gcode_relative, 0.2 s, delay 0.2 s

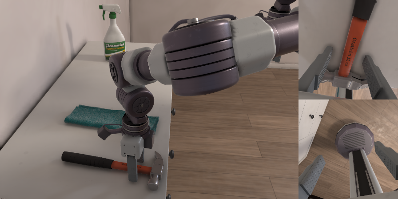R 309 14 1011, 0 0 -100, 0 -100 0, 104. L 342 535 831, -1 0 -100, 62 -79 -1, 61. Camera -102 860 1394, 65 -54 -53, -64 -77 1

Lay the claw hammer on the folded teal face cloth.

T2 G91 G1 X0.0 Y0.1 Z-2.1 A0.3 B-0.2 C-0.5 S16.8
